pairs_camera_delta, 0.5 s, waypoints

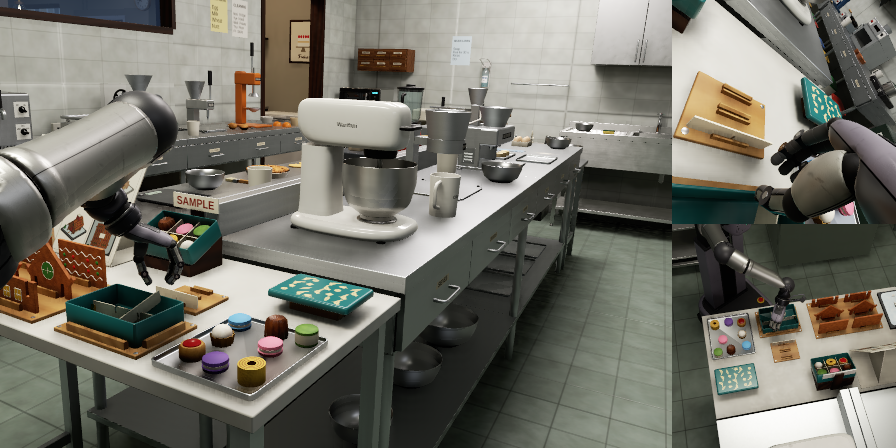R -324 98 1058, 0 97 24, 89 -11 45, 22, tips 13 22 104, 17 57 105, 4 56 106, -11 57 102. Base. Camera 441, 4 -97 -25

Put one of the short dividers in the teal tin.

position x=+27 y=-8 z=+57 rotation rx=+1.1 ry=-32.9 rz=-6.1 grip=+1 thumb thumb_x=+0 thumb_y=-1 thumb_z=+1 index index_x=+0 index_y=+0 index_z=+0 middle middle_x=+0 middle_y=+0 middle_z=+0 ring ring_x=+0 ring_y=+0 ring_z=+0 | base forward=+0 left=+0 turn_left=+0.0
